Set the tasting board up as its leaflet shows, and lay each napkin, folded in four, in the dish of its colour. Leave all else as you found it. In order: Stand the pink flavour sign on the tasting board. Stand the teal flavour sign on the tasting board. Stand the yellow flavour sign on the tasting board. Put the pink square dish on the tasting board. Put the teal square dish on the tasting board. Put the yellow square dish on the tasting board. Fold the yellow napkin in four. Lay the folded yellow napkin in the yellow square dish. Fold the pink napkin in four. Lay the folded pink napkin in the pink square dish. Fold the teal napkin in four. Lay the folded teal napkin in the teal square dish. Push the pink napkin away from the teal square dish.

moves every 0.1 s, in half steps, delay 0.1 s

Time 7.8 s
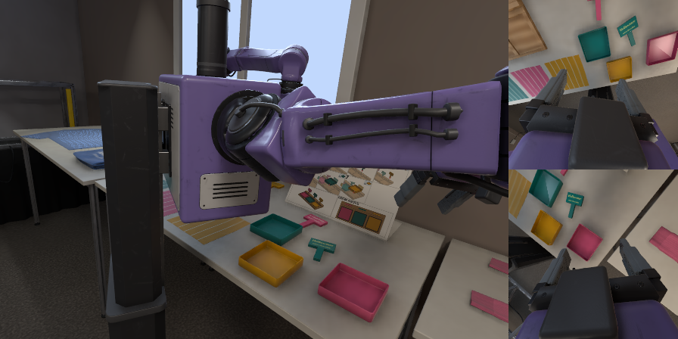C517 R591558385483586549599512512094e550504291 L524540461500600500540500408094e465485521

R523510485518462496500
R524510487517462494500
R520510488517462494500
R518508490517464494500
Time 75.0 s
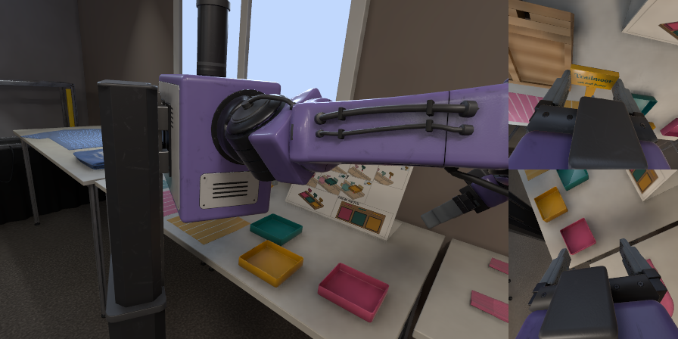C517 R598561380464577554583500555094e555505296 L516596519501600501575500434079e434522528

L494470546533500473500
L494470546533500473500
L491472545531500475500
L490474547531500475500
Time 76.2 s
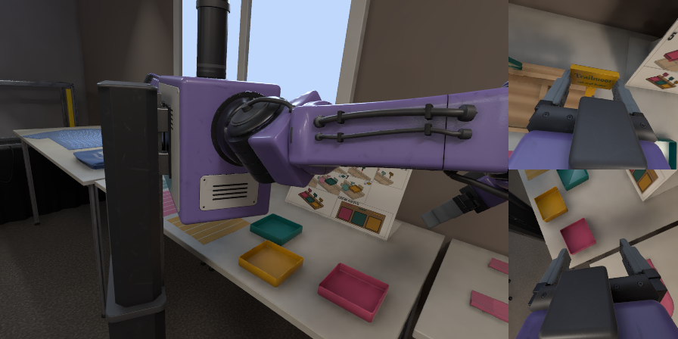C517 R598561380464577554583500555094e555506296 L510585541544574551575500434079e407513513

L474488540533500473500
L473490538533500473500
L475494538531500475500
L477504538530500475500
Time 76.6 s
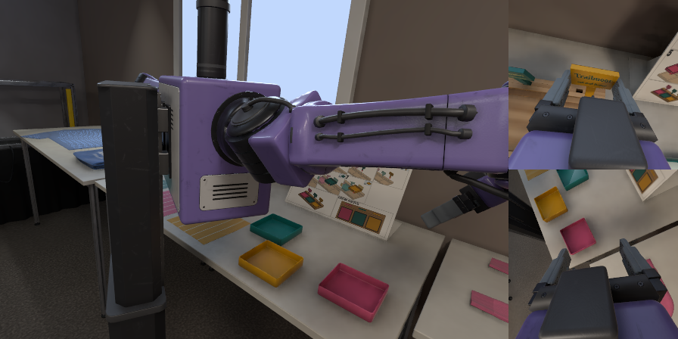C517 R598561380464577554583500555094e555506296 L505583549556553564576500434079e401514507

L484522530523500481500
L488536519516500486500
L495538507
L498530502
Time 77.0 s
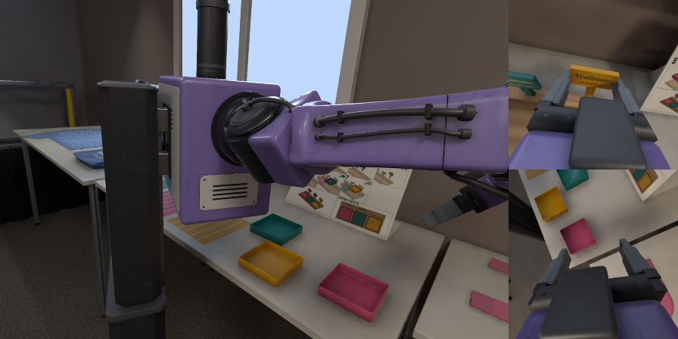C517 R598561380465577554583500555094e555506296 L502586555561536570576500435079e399521505

L502518498
hold
hold
hold
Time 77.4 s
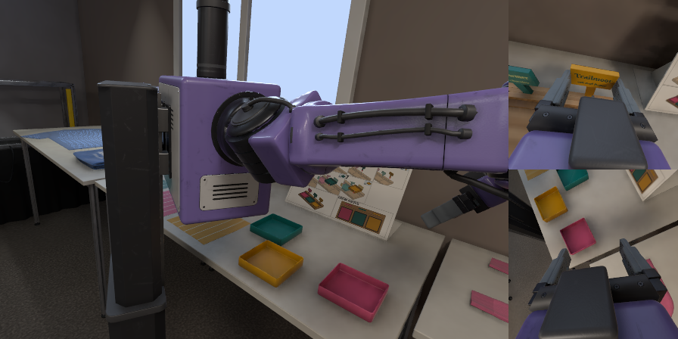C517 R598561380465577554583500555094e555506296 L502590555562534571576500435079e400522506

hold
L500500500
L500502500
L500504498
L499504496
L499504496
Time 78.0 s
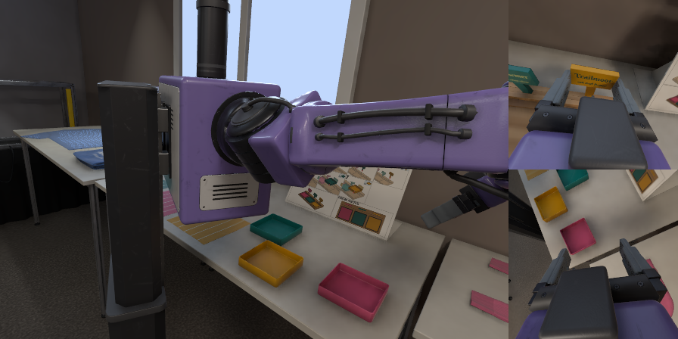C517 R598561380465577554583500555094e555506296 L502590555561534571576500435079e400522507

L499506496
L499506496
L500506498
L500506500
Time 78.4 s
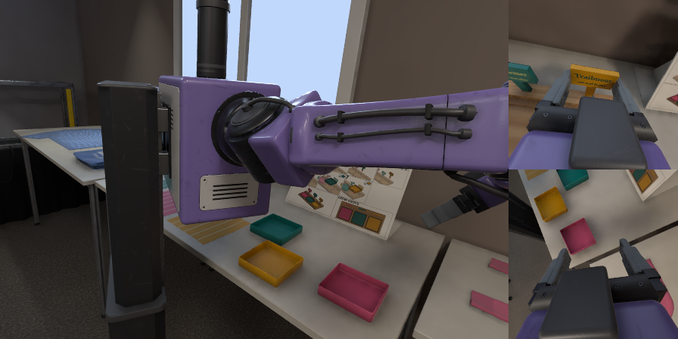C517 R598561380465577554583500555094e555506296 L502591554561534571576500435079e401523507

L500506502
L500506500
L500506500
hold
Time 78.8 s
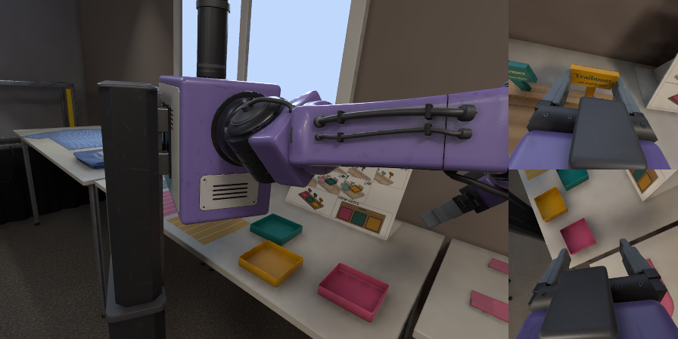C517 R598561380465577554583500555094e555506296 L502592554562534571576500435079e401523507

hold
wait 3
L500502500
L500506500
L500510498
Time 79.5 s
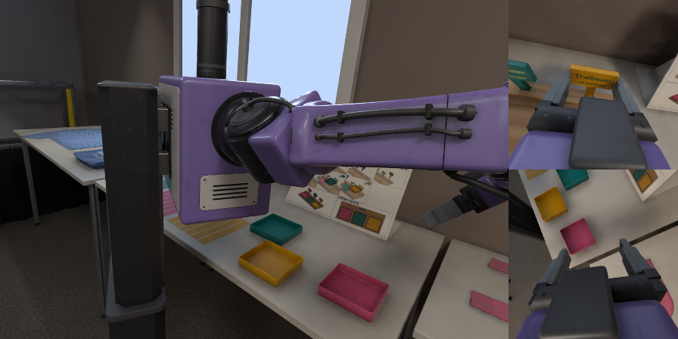C517 R598561380465577554583500555094e555506296 L502593554561534571576500435079e401523508

L500512498
L500512498
L500514500
L500514500
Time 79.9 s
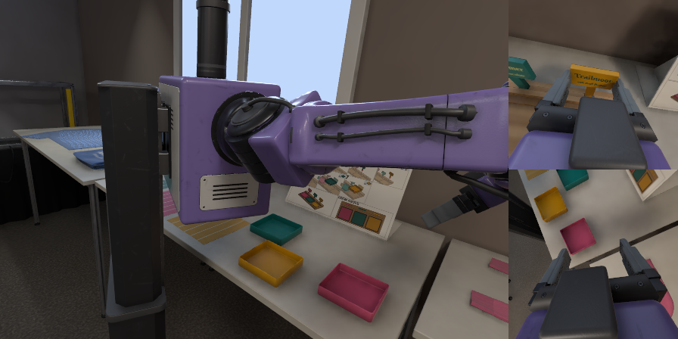C517 R598561380465577554583500555094e555506296 L502595554561534571576500435079e402524509

L500514500
L500514500
L498514502
L498514500
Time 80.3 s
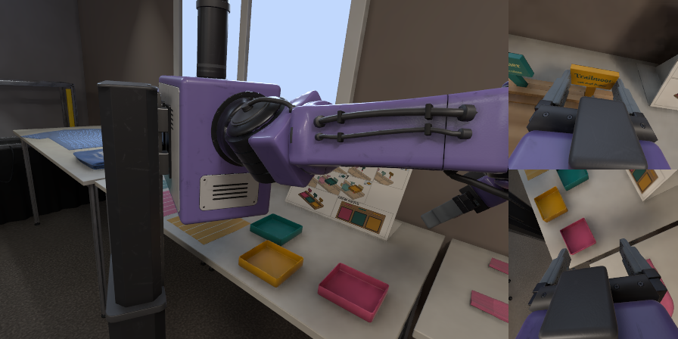C517 R598561380465577554583500555094e555506296 L502597554562534571576500435079e404524510

L500516502
L500516502
hold
hold
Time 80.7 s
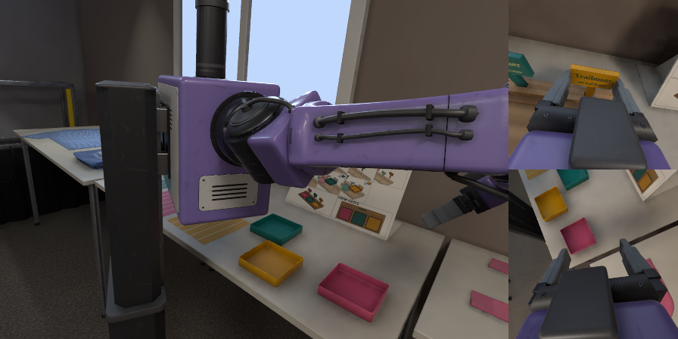C517 R598561379465577554583500555094e555506296 L502597554562533572576500435079e404525511

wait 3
L500514502
L500510502
L500508502
L500506502
L500504500
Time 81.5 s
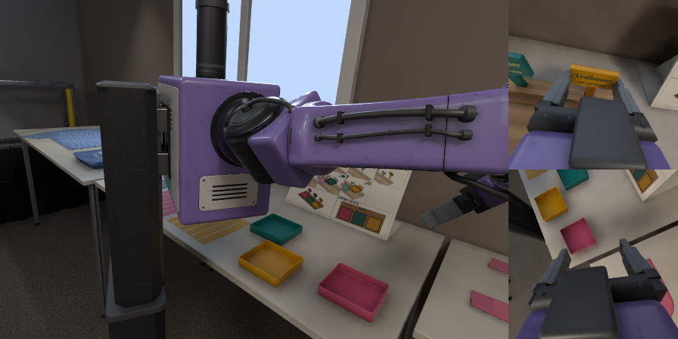C517 R598561380465577554583500555094e555506296 L502597554562533571576500435079e404525510

L500502500
hold
hold
hold
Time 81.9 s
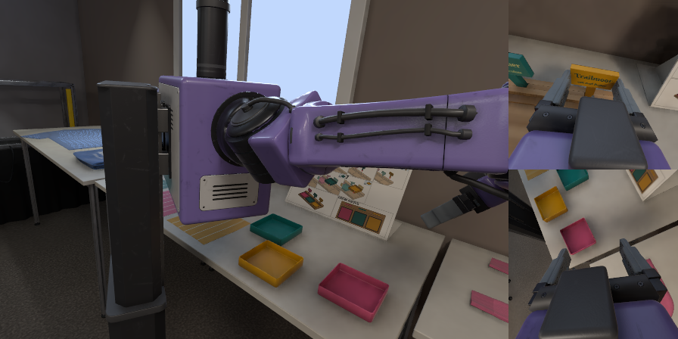C517 R598561380465577554583500555094e555506296 L502597554562534571576500435079e404525510

hold
L500502500
hold
hold
L500502500500502500515
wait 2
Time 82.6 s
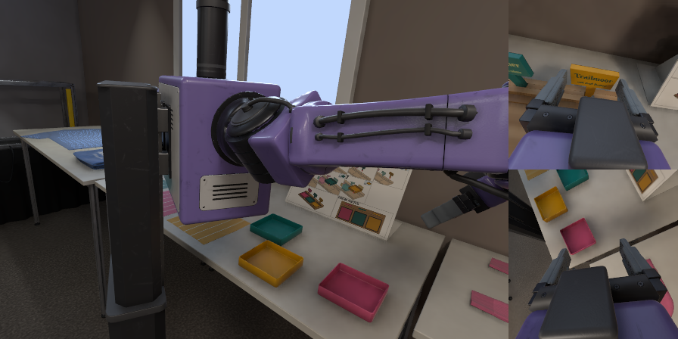C517 R598561380465577554583500555094e555506296 L502597554562534571575500434094e404524510

hold
hold
hold
hold
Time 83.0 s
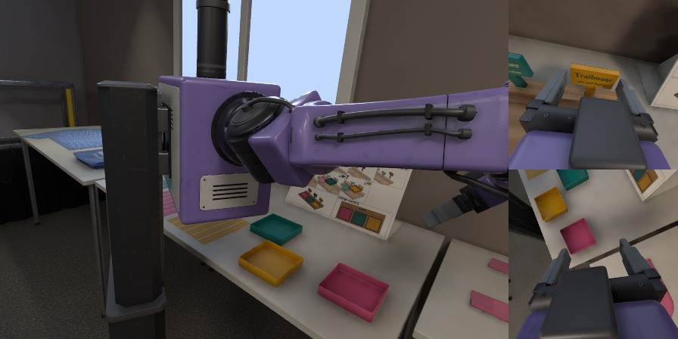C517 R598561380465577554583500555094e555506296 L502597554562534571575500434094e404524510

hold
hold
hold
hold
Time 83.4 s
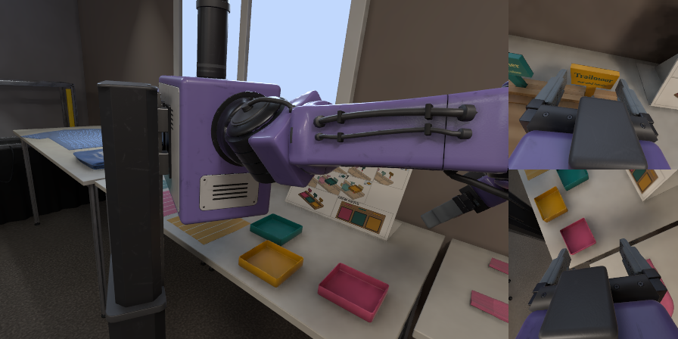C517 R598561380465577554583500555094e555506296 L502597554562534571575500434094e404524510

L498498498
L492494493
L487490486
L478482474
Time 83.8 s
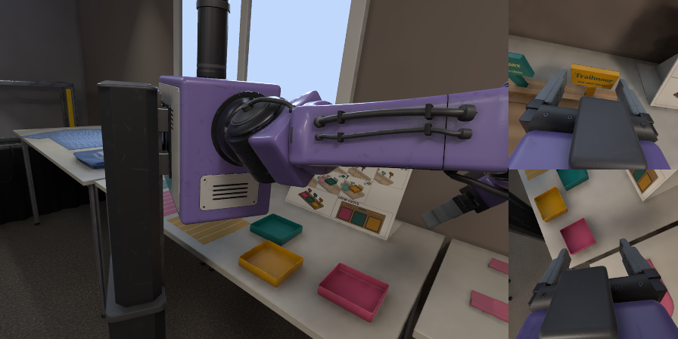C517 R598561380464577554583500555094e555506296 L501597554562534571575500434094e403524509

L470474463498498502500
L470474455490498508500
L478478454479496517500
L494492460470496523500
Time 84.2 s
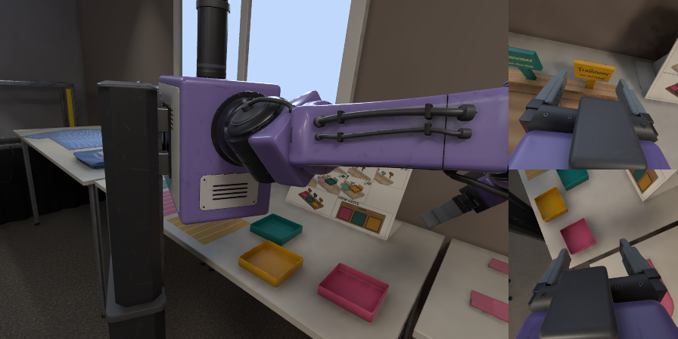C517 R598561380464577554583500555094e555506296 L496593548560538570576500435094e398521504

L507504468467496526500
L515516476465496528500
L518520480463496528500
L516518480463496528500
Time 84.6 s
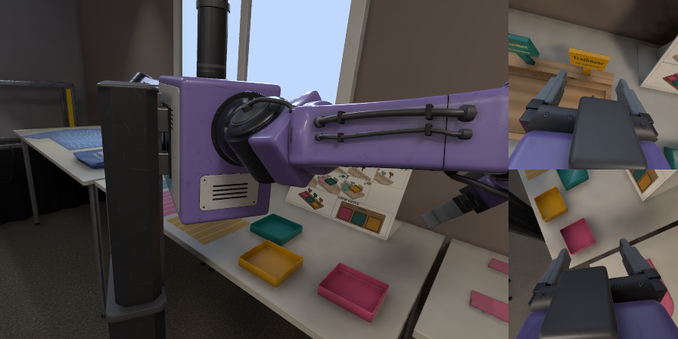C517 R598561380465577554583500555094e555506296 L497593542551559562577500437094e399514504

L515516476463496528500
L513516477463496528500
L517518474463496528500
L520516471463492526500
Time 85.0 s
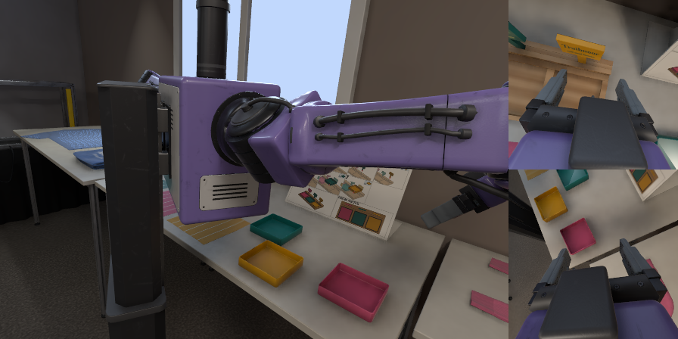C517 R598561380465577554583500555094e555506296 L500596539538579548579500438094e405511511

L527514464462488524500
L534512456464482522500
L540512449465476520500
L551510440468470515500
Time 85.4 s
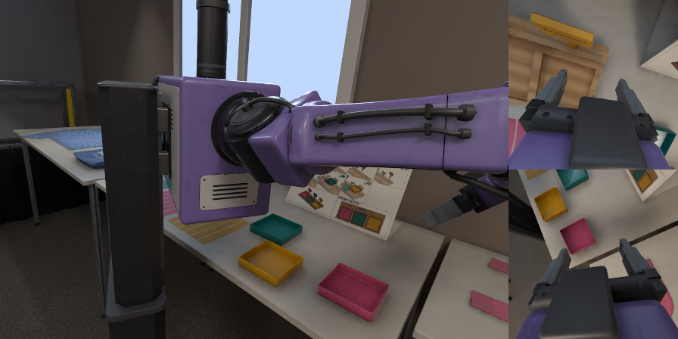C517 R598561380465577554583500555094e555506296 L504599532523592532583499445094e413514518

L558508435471466510500
L559506432475462507500
L557508433475462507500
L555506433475462509500
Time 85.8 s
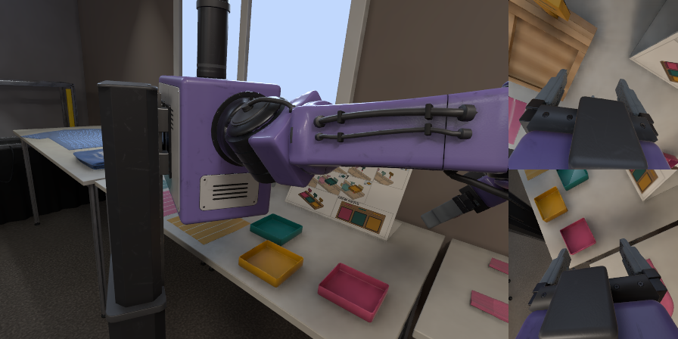C517 R598561380465577553583500555094e555506296 L512600523512597521592497461094e427521526

L555504431477462509500
L553504431479460507500
L551504432480460504500
L549504434484458503500
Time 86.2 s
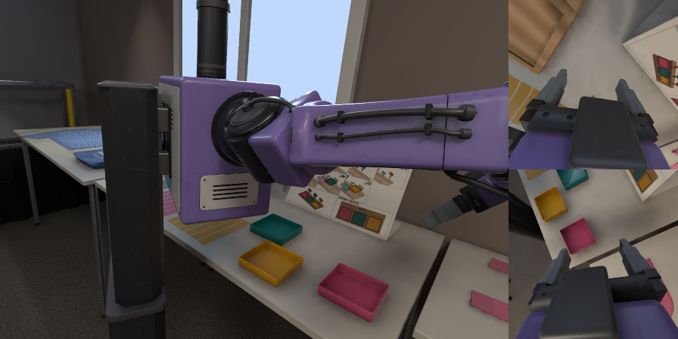C517 R598561380465577553583500555094e555506296 L523601509503600508599499487094e442527530

L548500437488456502500
L542500438492456502500
L536500439494454499500
L530502440498456498500
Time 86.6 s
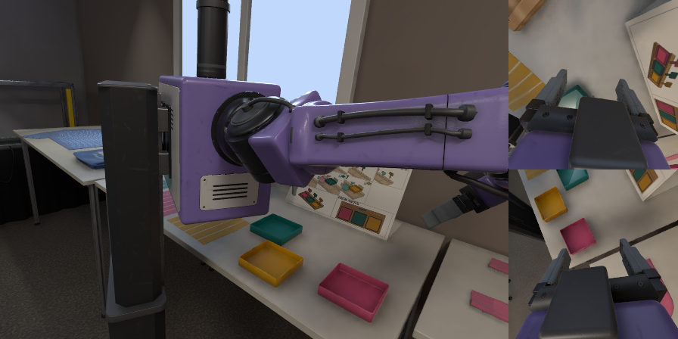C517 R598561380465577553583500555094e555506296 L530601498500600501599500513094e454530531

L528502441500454498500e547526492
L528502441500454500500e551530489
L532502440500454500500
L532502440500454500500
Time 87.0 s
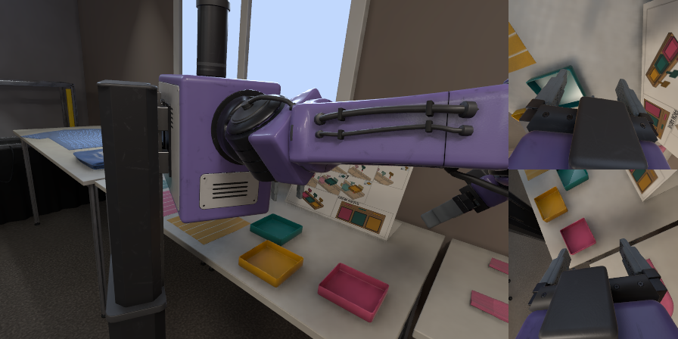C517 R598561380465577554583500555094e555505296 L535602488500600500592500539094e462534529

L530502440500456498500
L528502441500454498500
L526502441500454498500
L526498441500454500500
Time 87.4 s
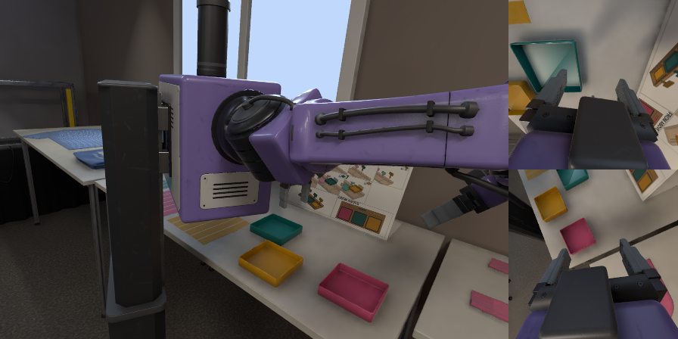C517 R598561380465577553583500555094e555505296 L540602478500600500578500563094e472538527

L526496441500456500500
L527498443500456500500
L527500443500454500500e547530472
L527502443500454500500
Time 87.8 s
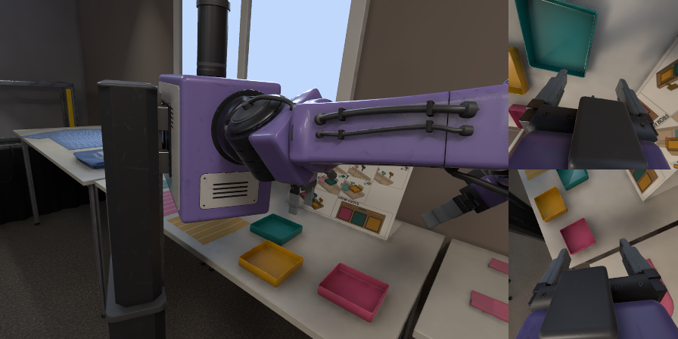C517 R598561380465577553583500555094e555505296 L545602468500600500558500581094e481542523

L529500443500454498497
L526500439500456498507
L521500436500454500504
L518502431500454500500
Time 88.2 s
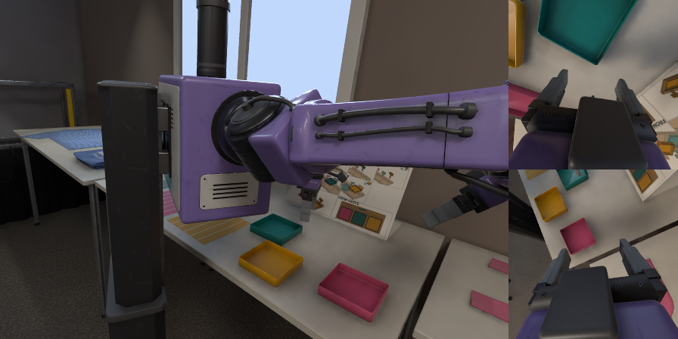C517 R598561380465577553583500555094e555506296 L549602457500600500534500594090e489547517

L516502429500454500494
L513502428500456498500
L511500426500456500494
L507498425500454500500e536528447
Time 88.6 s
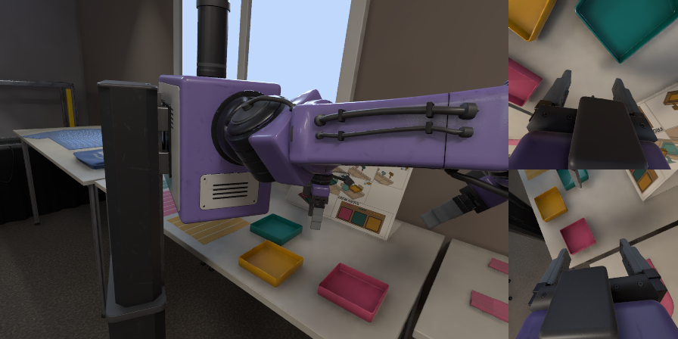C517 R598561380465577553583500555094e555506296 L552602447500600500510500600079e497551510

L505498425500454500494
L505500425500454498500
L504502423500454498493
L506500423500454498500
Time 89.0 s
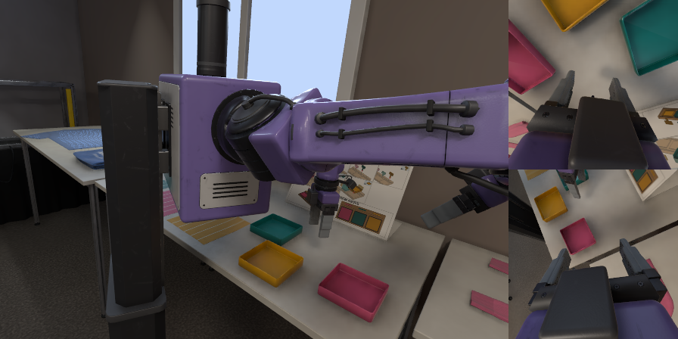C517 R598561380465577554583500555094e555505296 L553602434499600500483500598067e502555501

L508500423500456500494
L508500425500456500500
L506502423500454500494
L505502425500454500500
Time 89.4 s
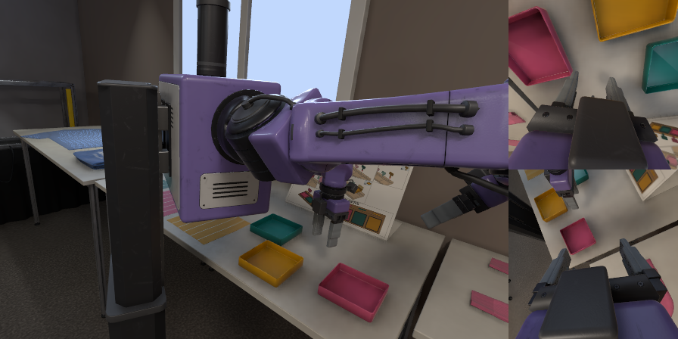C517 R598561380465577553583500555094e555505296 L554602419499600500454499589048e508558490

L503502426500454500494
L503504430500456498500
L502508434500460498500
L501524449500468498500
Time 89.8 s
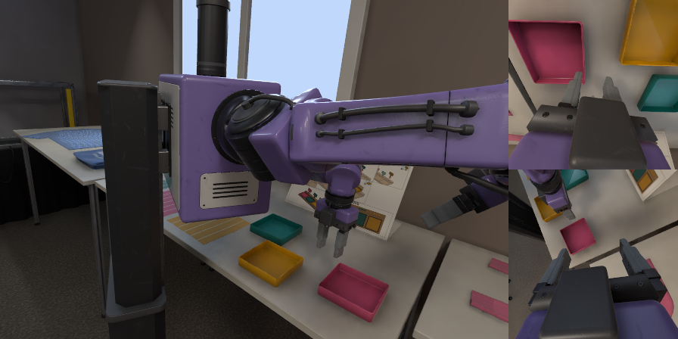C517 R598561380465577553583500555094e555505296 L554603408499600500434499575042e511561478

L500538463500478500500
L500544482500488500500e484530473
L500536492500494500503
hold
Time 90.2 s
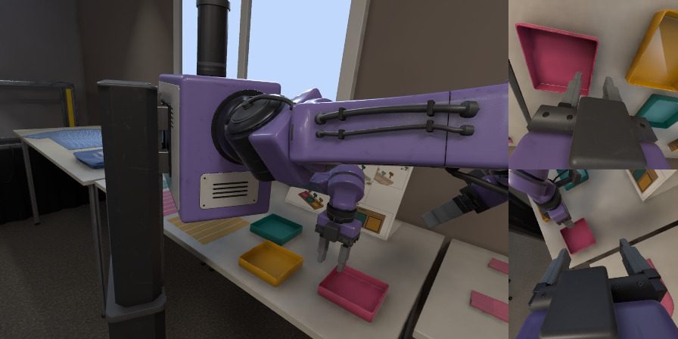C517 R598561380465577554583500555094e555505296 L554609400499600501422499563042e511565471

L500508500500500498497
L500502500
hold
hold
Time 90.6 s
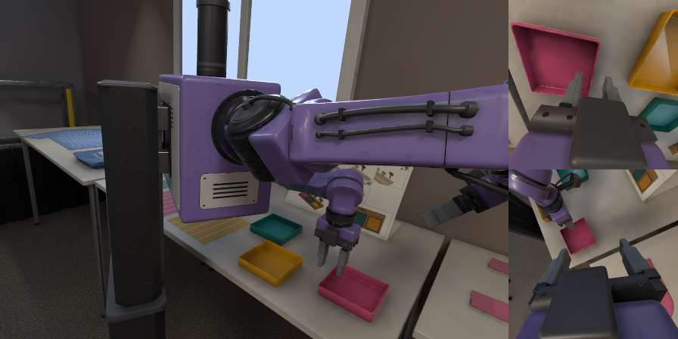C517 R598561380465577554583500555094e555505296 L554611400500600501422500563040e509567470

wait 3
L500502500500500500503
L500506500500500500494
L500512500
L500516500500500500495
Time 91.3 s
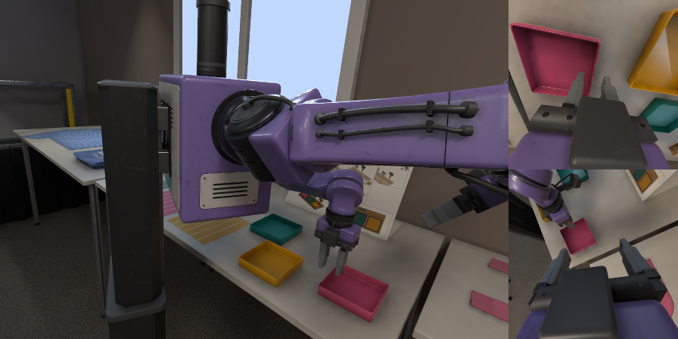C517 R598561380465577554583500555094e555505296 L554611400500600501422500563034e509567470

L500518500
L500520500500500500496
L500520500
L498520498
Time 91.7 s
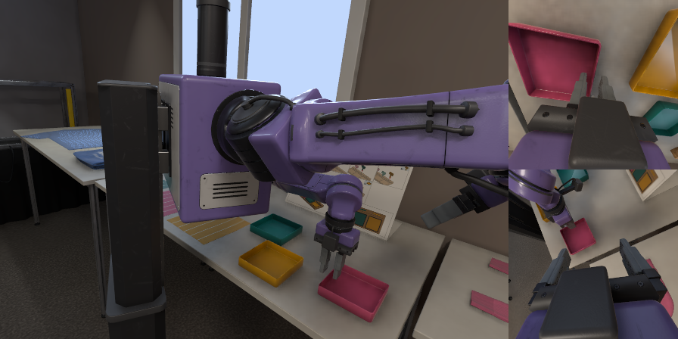C517 R598561380465577554583500555094e555505296 L555614400500600501422500563025e508568469

L500516498
L500512498
hold
L498502500500500500503
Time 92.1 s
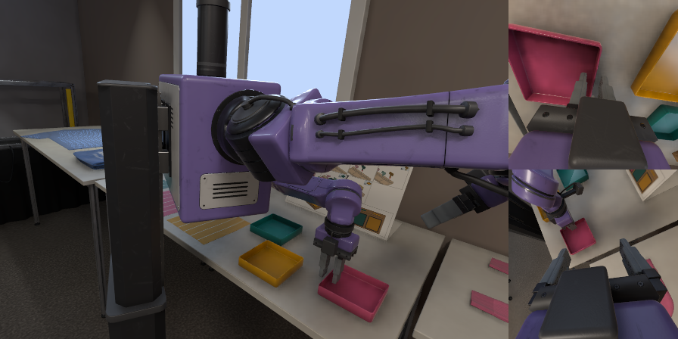C517 R598561380465577554583500555094e555505296 L555617400500600501422500563025e507569469

hold
L498500500500500500496
L500500500
hold
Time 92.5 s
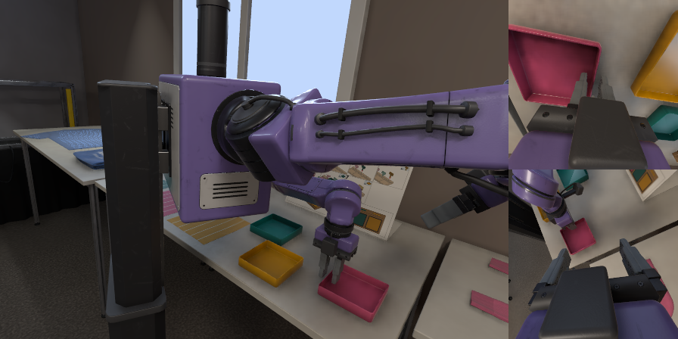C517 R598561380465577554583500555094e555505296 L554618400500600501422500563024e507569469

hold
hold
hold
L500500500500500500476
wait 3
